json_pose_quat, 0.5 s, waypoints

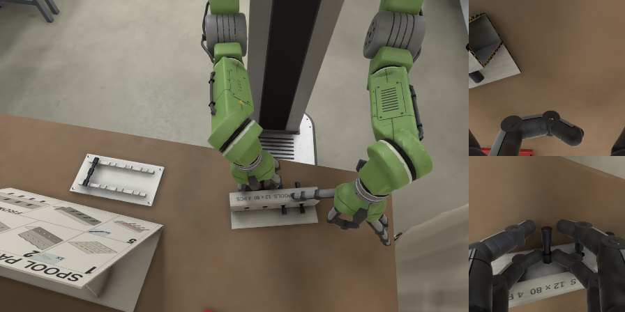R 465 -80 35, -6 25 -97, -13 96 26, 20, tips 19 -18 147, 18 18 147, -18 12 145, -18 -12 145. L 553 98 36, 16 -9 -98, 25 97 -4, 126, tips 18 99 131, 18 -111 121, -18 22 97, -18 103 128. Base. Camera 730 -121 692, -45 -4 -89, -7 100 -1
{"right": {"position": [0.465, -0.080, 0.035], "rotation": [0.023, 0.071, -0.989, -0.128], "gripper": 0.020, "thumb": [0.019, -0.018, 0.147], "index": [0.018, 0.018, 0.147], "middle": [-0.018, 0.012, 0.145], "ring": [-0.018, -0.012, 0.145]}, "left": {"position": [0.553, 0.098, 0.036], "rotation": [0.085, 0.122, 0.988, -0.033], "gripper": 0.126, "thumb": [0.018, 0.099, 0.131], "index": [0.018, -0.111, 0.121], "middle": [-0.018, 0.022, 0.097], "ring": [-0.018, 0.103, 0.128]}, "base": [0.000, 0.000, 0.000]}

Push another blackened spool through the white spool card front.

{"right": {"gripper": 0.027, "thumb": [0.019, -0.021, 0.147], "index": [0.018, 0.021, 0.147], "middle": [-0.018, 0.015, 0.145], "ring": [-0.018, -0.016, 0.146]}, "left": {"position": [0.551, 0.100, 0.029], "rotation": [0.088, 0.126, 0.988, -0.011], "index": [0.018, -0.094, 0.136], "middle": [-0.018, 0.021, 0.097]}}
